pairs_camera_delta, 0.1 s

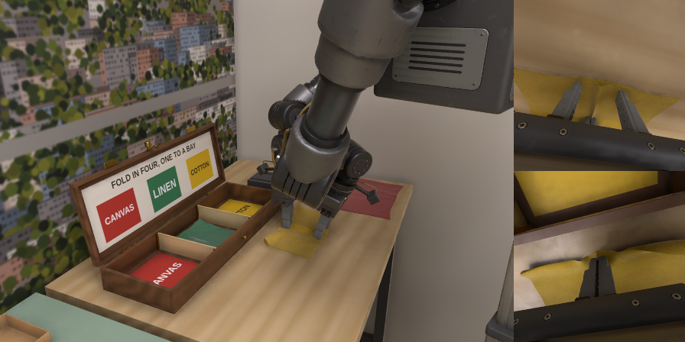R 80 137 1160, 0 93 36, 44 -32 84, 2. L 166 146 1119, -26 85 46, -44 32 -84, 52. Base. Camera 553, -1 -93 -35

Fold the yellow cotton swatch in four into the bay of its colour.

R: position x=+1 y=+3 z=+2 rotation rx=+0.1 ry=+0.1 rz=+0.0 grip=-1 | L: position x=-2 y=-6 z=-1 rotation rx=+0.0 ry=+0.1 rz=+0.0 | base forward=+0 left=+0 turn_left=+0.0
